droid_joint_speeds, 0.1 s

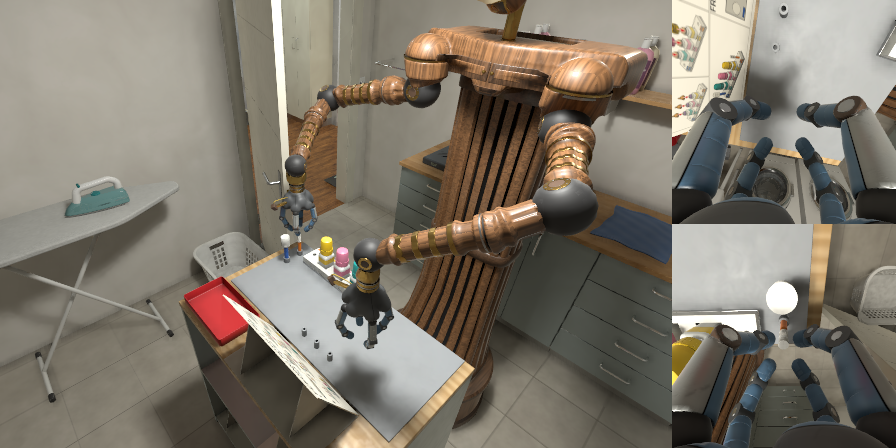R joints 88 77 -117 116 -115 72 -9, 477 -478 149, 0 0 -100, -72 -69 0, 39, tips 0 -29 179, 30 0 179, 0 29 179, -29 0 179. L joints 26 92 -120 92 -89 60 -54, 687 96 193, 0 0 -100, -49 -87 0, 54, tips 0 37 178, 37 0 179, 0 -37 179, -37 0 179. Torso joints 566. Base. Camera 1236 554 1058, -56 -60 -57, -74 67 2

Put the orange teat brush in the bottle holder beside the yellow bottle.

[0.01, -0.13, -0.09, -0.11, -0.16, -0.08, -0.03, 0.80, 0.000, 0.000, 0.000, 0.000, 0.000, 0.000, 0.000, 0.000, 0.000, 0.000, 0.000, 0.000, 0.00, 0.01, 0.00, 0.00, 0.01, 0.01, 0.00, 0.72, 0.000, 0.000, 0.000, 0.000, 0.000, 0.000, 0.000, 0.000, 0.000, 0.000, 0.000, 0.000, -0.006, 0.000, 0.000, 0.00]
